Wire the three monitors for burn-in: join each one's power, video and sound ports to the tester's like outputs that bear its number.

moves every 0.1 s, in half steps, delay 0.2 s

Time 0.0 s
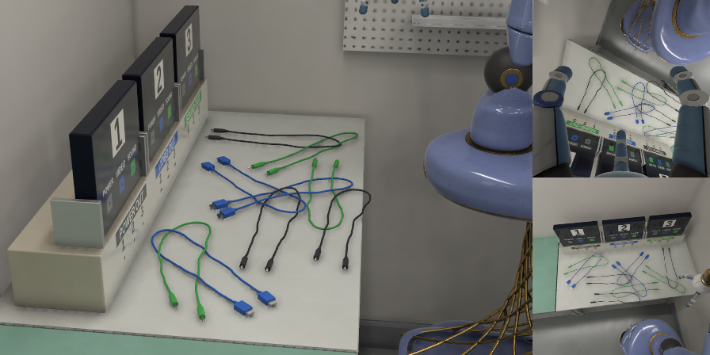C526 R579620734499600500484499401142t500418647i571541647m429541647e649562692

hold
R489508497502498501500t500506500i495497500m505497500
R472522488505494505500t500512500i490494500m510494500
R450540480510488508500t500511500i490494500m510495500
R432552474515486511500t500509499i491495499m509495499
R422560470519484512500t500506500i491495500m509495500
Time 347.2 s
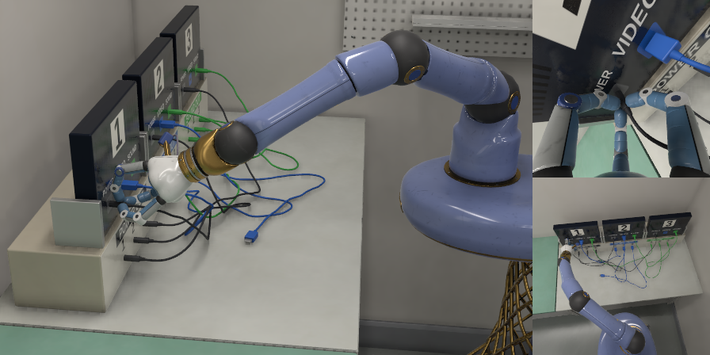C526 R436674580415552508552585496011t500489630i514508632m488506631e562610597

R500500500t500492502i507504501
Rt500495501i503501501
Rt500498501i500499501m498501501
hold
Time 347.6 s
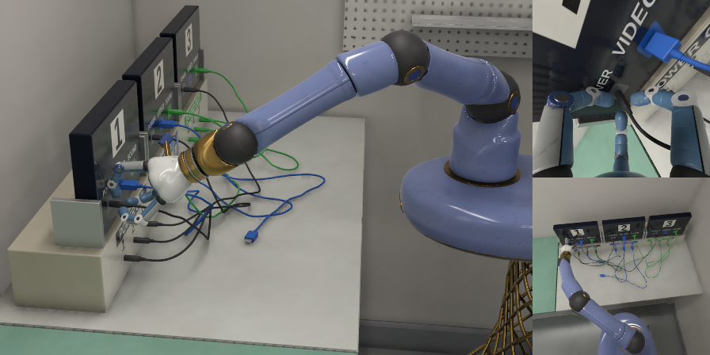C526 R436674580415552508552585496028t500479631i520512632m482510632e562610597

Rt500499501
Ri499500500
Rt500498501
R500498500t500501501i498499500m502499500
R506490499t500501500i498499499m502499499
R516482498t500506497i492495495m508495495
R532470496t500511494i487492491m513492491
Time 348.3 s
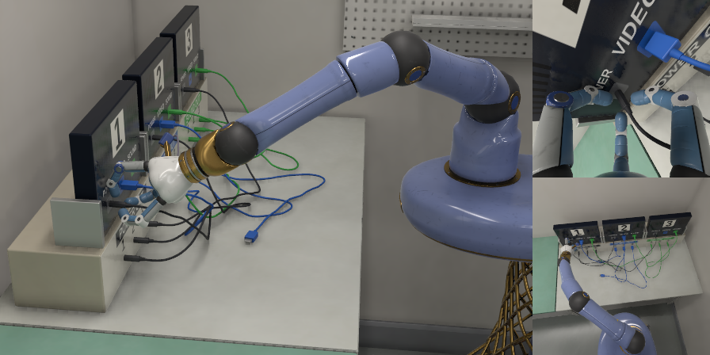C526 R436674580415552508552585496029t500478632i520512632m480511632e562610597

R546462493t500511494i487492491m513492491
R562460493t500496503i505503505m495503505
R570462493
R575462494m491506507
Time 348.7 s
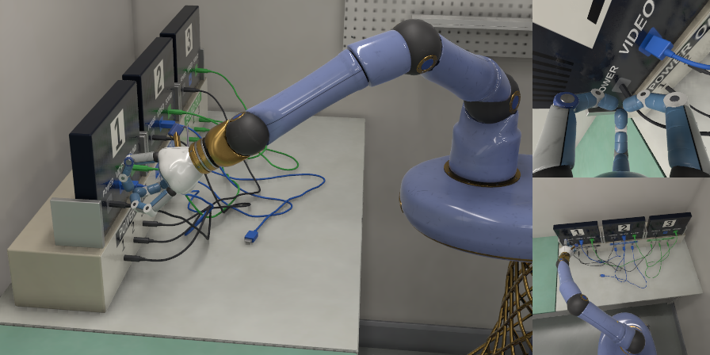C526 R444667579415552508552586496003t500489627i508504625m492503625e571601595

R573464494
R563470495i501501500
R548476494
R528488497
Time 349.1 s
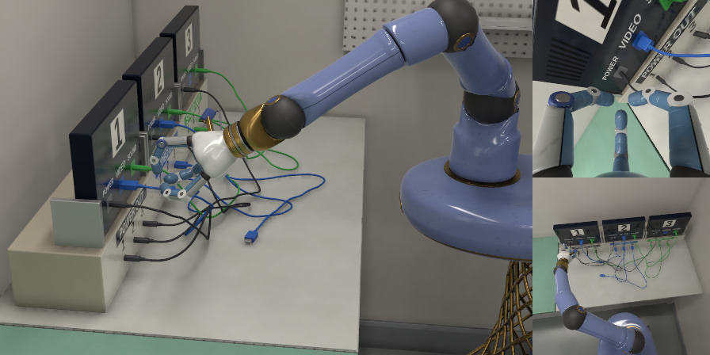C526 R459659577415552507552586495023t500480633i517510633m483510633e585591594

hold
hold
hold
hold
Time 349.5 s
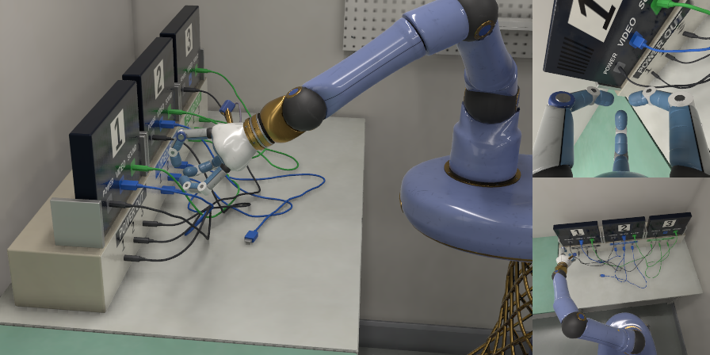C526 R464657577415552508552585496024t500480633i517510632m483510633e588589594

Rt500493506i506503506m494504506
Rt500477513i523513515m477513515
Rt500458515i539522516m462522515
Rt500452508i545526507m455526507
Rt500465501
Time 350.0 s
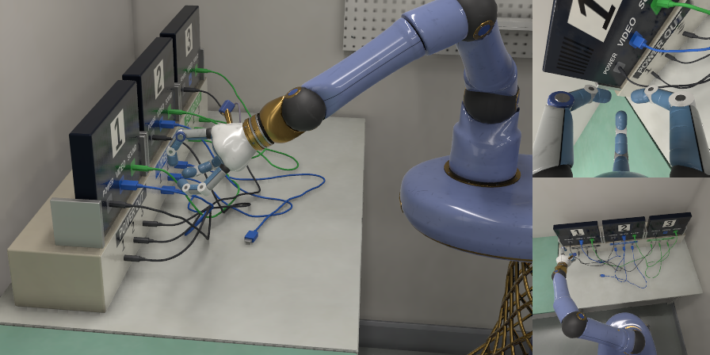C526 R464657577415552508552585496041t500471640i525514640m475514640e588589594

Rt500479498i517510497m482510497
Rt500491498
hold
R500500502t500505499i498499499m502499499
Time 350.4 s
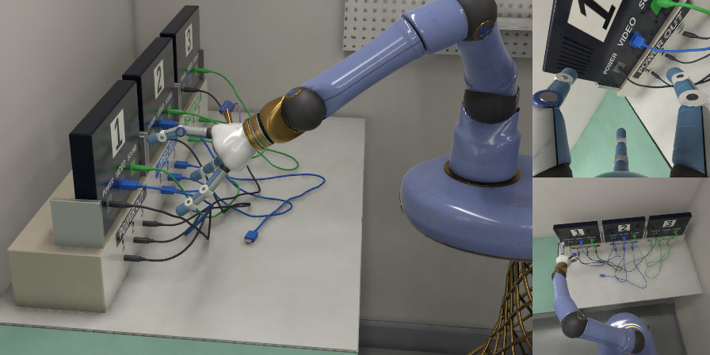C526 R464657577415552508552585496142t500420648i570540647m430540647e588589594

R507506513501494496500t500513500i493496500m507496500
R515514525502486491500t500513500i490494500m510495500
R523524544505480486500t500509500i490494500m510495500
R528532555506474484500t500505499i491495499m509495499
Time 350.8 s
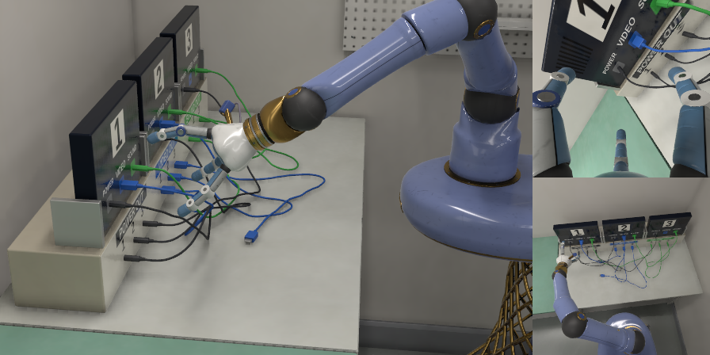C526 R465658577416553507553585497137t500425647i567539647m433539647e588588595

R530534561506470482500t500504499i491495499m509495499
R531534560504468483500t500504500i490495500m509494500
R531536560504466484500t500506500i489494500m510494500
R531536560503466487500t500507500i489494500m511494500
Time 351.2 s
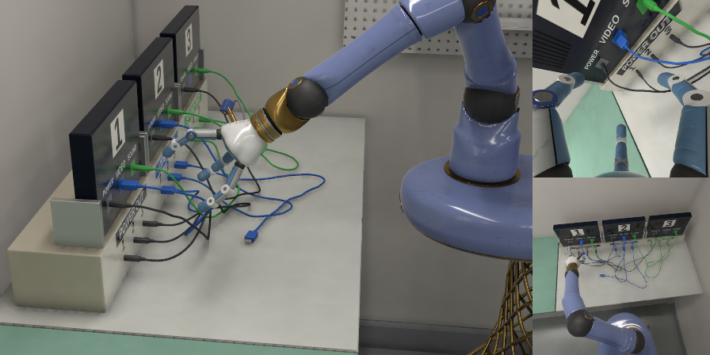C526 R471665589423563492562578513109t500436646i553531646m447531646e588581604

R532536562501466487500t500508500i490494500m510494500
R533536566501466487500t500508500i490494500m510494500
R533536566500464490500t500508500i490494500m510494500
R532536562498464492500t500508500i490494500m510494500
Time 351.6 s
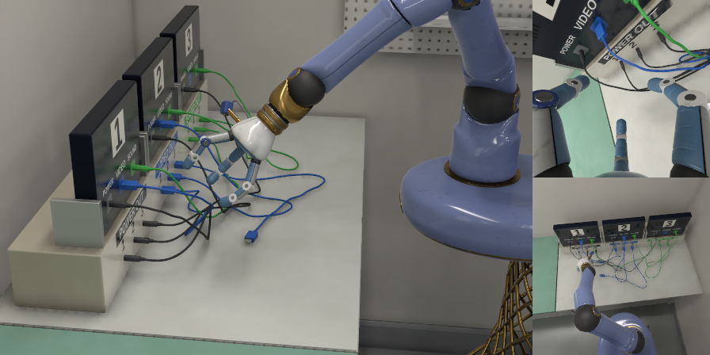C526 R479673601433570475563572530084t500445646i541524647m459524647e584578611

R530536561497464495500t500510500i490494500m510494500
R530538561497464497500t500512500i490494500m511494500
R528538563496464499500t500512500i491495500m509495500
R528536563494464500500t500512500i496497500m505497500
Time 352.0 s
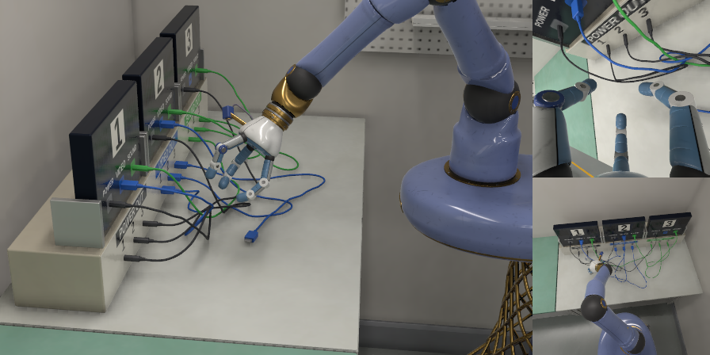C526 R485679612443572460557569543062t500454647i530518647m469518647e577579616

R529536565492464500500t500512500i497498500m503498500
R529538565490464502500t500503499i494496498m506496498e429546545
R530540563491464504500t500512495i481489491m519489491e430554548
R529542557489464507500t500503500i501500500m500501500e433558554
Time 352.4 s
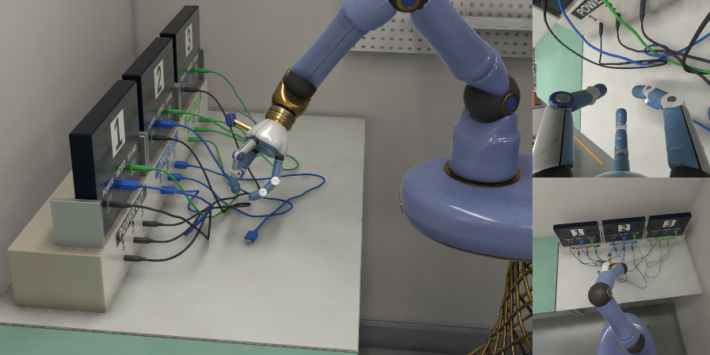C526 R492687625455570444544571554039t500470647i523513647m477513647e565585625

R524548548487468507500t500508498i493496497m507496497
R517552535487472507500t500498502i510506504m490506504
R508548517491480504500t500498502
R502538501497490503500
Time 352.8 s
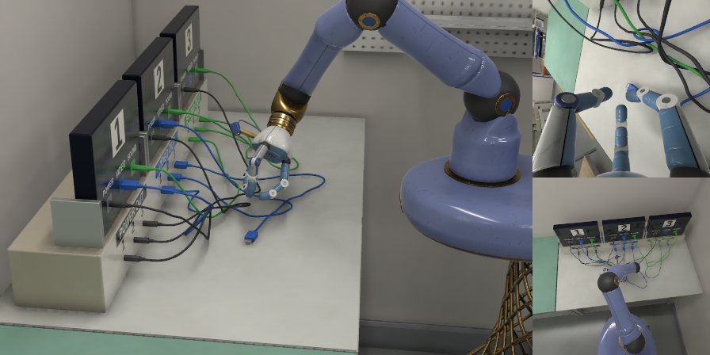C526 R499697637470562428525578557020t500478644i514508643m486508643e548600638

R499522496499496502500
hold
hold
hold
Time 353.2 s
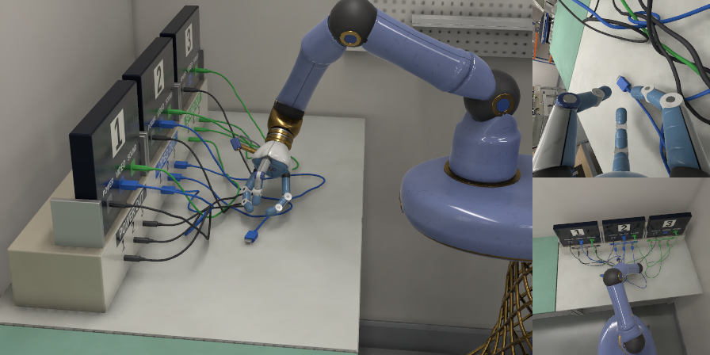C526 R499704638474559424518581556034t500475647i522512646m478513646e545606641

R496510474500500498500
R490522451e497512470
R487532450
R491536463
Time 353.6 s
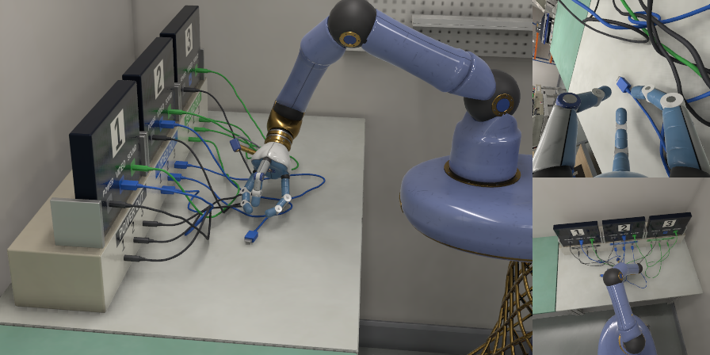C526 R499705636474559423519581556034t500475647i522512646m478513646e544606640

R495534479
R497526488
hold
R499510496
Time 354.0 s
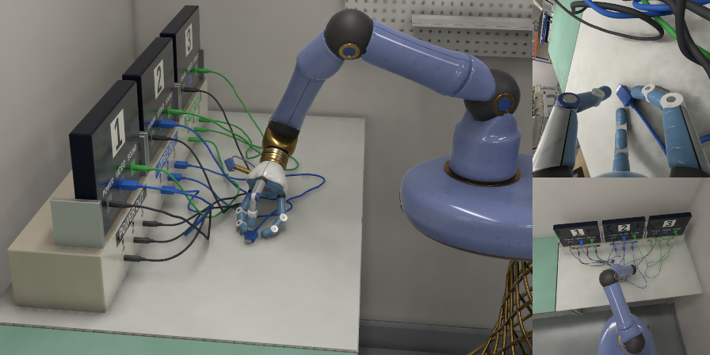C526 R497712627475559423519581556033t500475647i522511646m478512646e543611636

Ri501506502m498506502
Rm498507503
Rt500503500i499506503m501506503
Rt500505500i494502502m503504502
R499506496t500505500i496503502m504503502
Rt500505500i495502501m505502501
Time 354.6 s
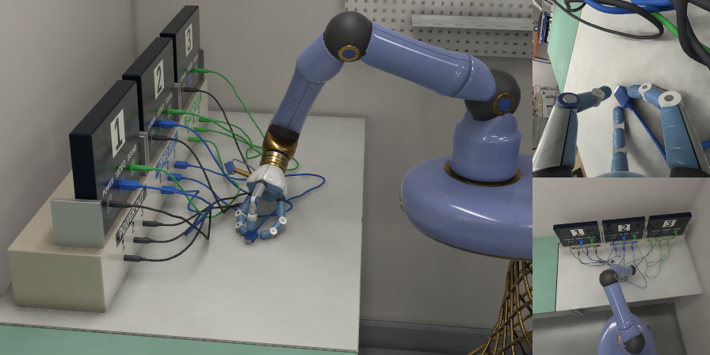C526 R497713627474559424519581556028t500477647i520507645m480507646e542611635

R500502498t500505500i498504501m502504501
R500496500t500503499i495502499m504502499
R500488500t500506496i489499495m510499495
R500478500t500509494i484494491m515495492
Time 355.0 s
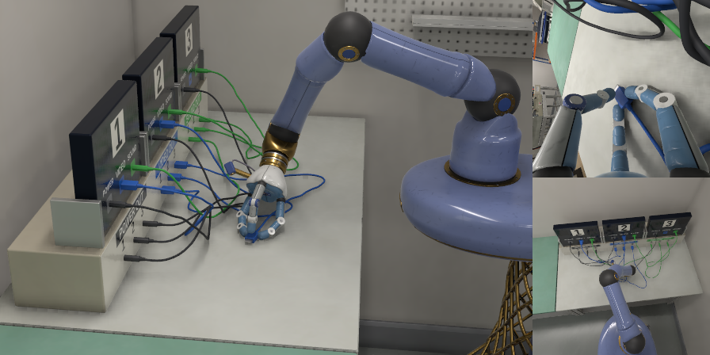C526 R497713627474559423519581556019t500483647i517505646m483506646e543611635

R500472500t500508495i483493491m516494492
R500472500t500505498i484495492
R502474500t500501500e510484491
R501482498m515497493
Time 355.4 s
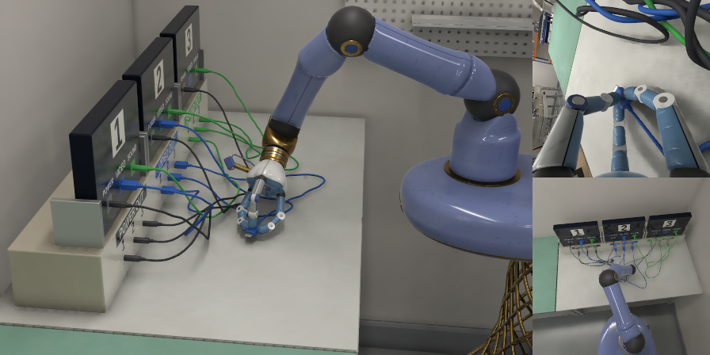C526 R497708627474559424519581556011t500492641i515503645m484504645e545607635

R500492498
hold
hold
R506494515500504500500
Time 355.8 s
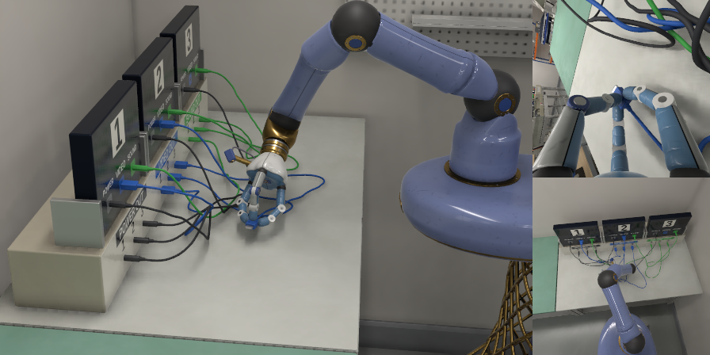C526 R497705626474559424519581556011t500492641i515503645m484504645e545606634

R510486533502510500500
R515474554501516498500
R519466569500520498500
R523462585500522500500e514470532
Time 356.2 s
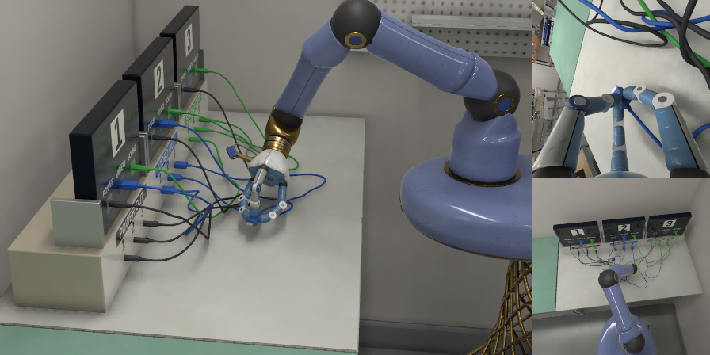C526 R498704630472560425521580556011t500492641i515503645m484504645e546604635

R526462595502526500500e516472533
R522462598501528498500e517472537
R519462600500528498500e516474541
R517462603500526498500e513480542
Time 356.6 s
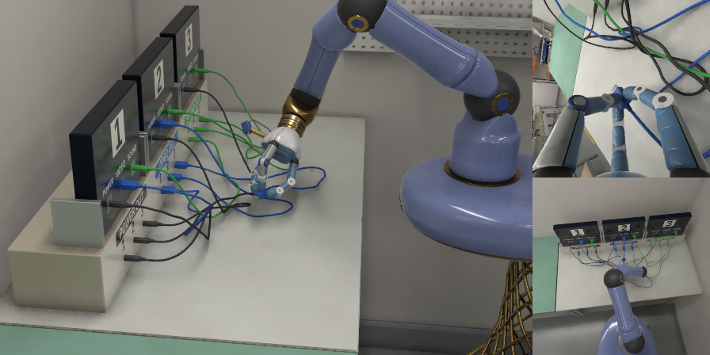C526 R502696647460560431531580552011t500492641i515503645m484504645e550597642

R513464604501526498500i485497493e512484540
R508468607501528498500e510490541
R502472609501528498500t500501499e506496542
R498476608501528498500e504500542
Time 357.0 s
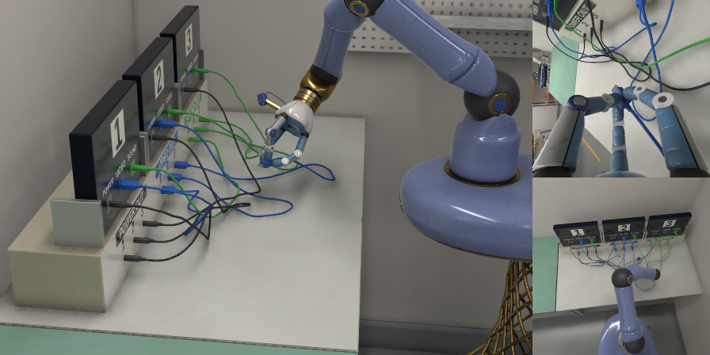C526 R505688669448561441542579545011t500492641i515503645m484504645e553593651

R496478606500528500500e502504543
R496480608500528500500e500508541
R496480608501528498500e500510541
R492482607501528498500e501512539
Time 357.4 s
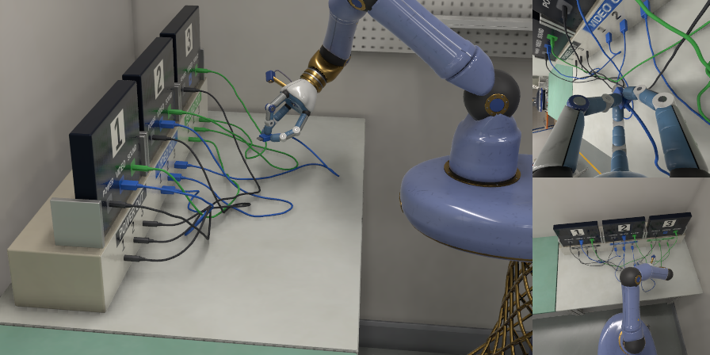C526 R505682696436562454552578534010t500493641i515503645m484504645e554593663

R485482605502530500500e499514537
R476482603502530500500e498516533
R469482598502530500500e496518532
R456482596500530500500e495522530
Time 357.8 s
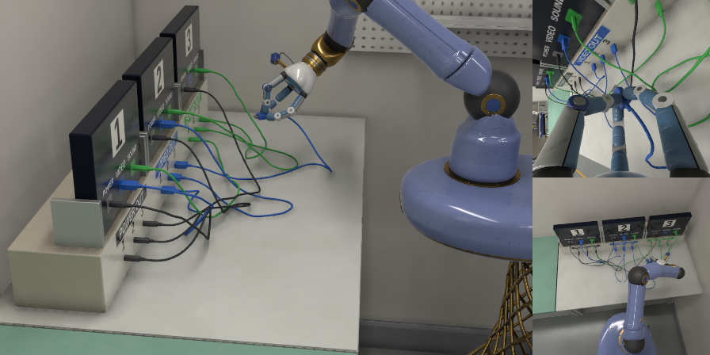C526 R503679716430563467558577524010t500493641i515503645m484504645e554596669

R445482592500530500500e493528529
R435484588502530500500e490532525
R430488581502530500500e487534522
R421490573502530500500e484538520
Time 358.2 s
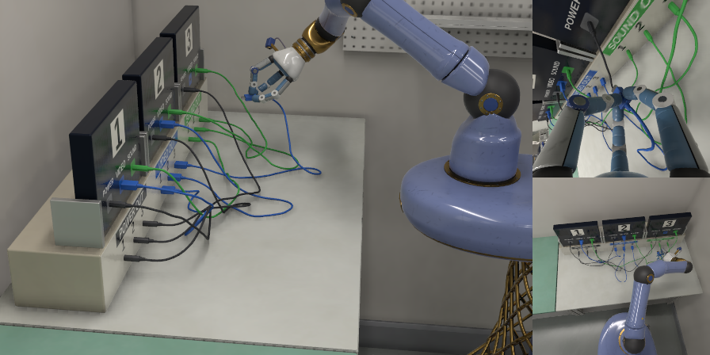C526 R492675740425564483564577509010t500493641i515503645m484504645e552603678

R415492564502528500500e484542518
R417494547500526500500e484542512
R427496530500520502500
R444498516502512501500
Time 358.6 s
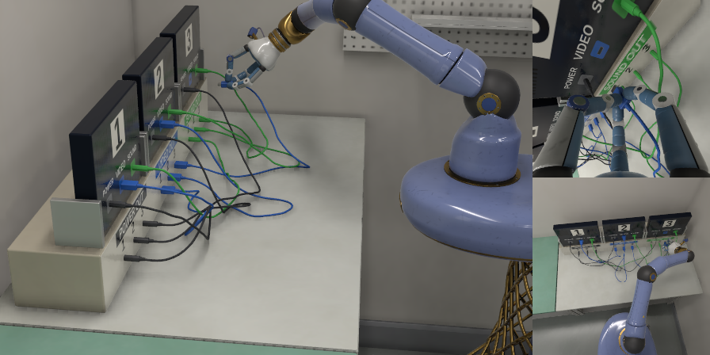C526 R476673756425566498566575497010t500493641i515503645m484504645e549612683

R462500505502506501500
R479500499m516498493
hold
Rt500500501
